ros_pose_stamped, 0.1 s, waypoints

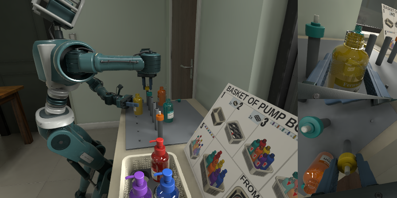R 452 -151 947, 0 0 -100, -54 84 0, 31. L 339 -227 895, 51 -86 0, -86 -51 0, 54. Base. Camera -114 -1010 1241, 52 78 -34, 82 -57 -4
right_pose: {position: {x: 0.4519, y: -0.1506, z: 0.9472}, orientation: {x: -0.282, y: 0.959, z: 0.000, w: 0.001}}
right_gripper: {position: 0.0313}
left_pose: {position: {x: 0.3392, y: -0.2272, z: 0.8949}, orientation: {x: 0.616, y: -0.349, z: 0.615, w: 0.347}}
left_gripper: {position: 0.0536}
base: {forward: 0.0000, left: 0.0000, turn_left: 0.000}

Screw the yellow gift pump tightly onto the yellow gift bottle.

right_pose: {position: {x: 0.4525, y: -0.1514, z: 0.9634}, orientation: {x: -0.279, y: 0.960, z: -0.001, w: -0.001}}
right_gripper: {position: 0.0258}
left_pose: {position: {x: 0.3393, y: -0.2272, z: 0.8953}, orientation: {x: 0.614, y: -0.349, z: 0.616, w: 0.349}}
left_gripper: {position: 0.0439}
